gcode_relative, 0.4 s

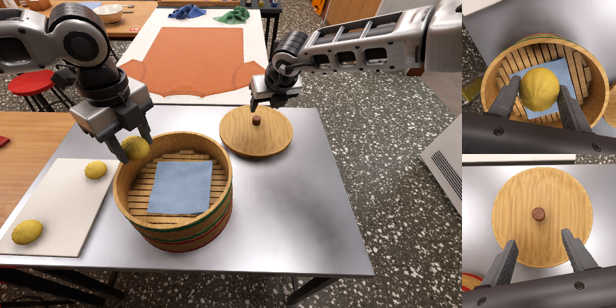R 615 -75 940, 43 10 -90, 25 -97 1, 60. L 401 202 997, -1 0 -100, 85 -53 -1, 50. Base. Head 2 50. Camera 117 2 1324, 64 2 -77, 3 -100 0

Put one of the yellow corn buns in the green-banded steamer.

T2 G91 G1 X15.7 Y-66.0 Z-19.8 A-0.2 B0.2 C2.0 S48.8
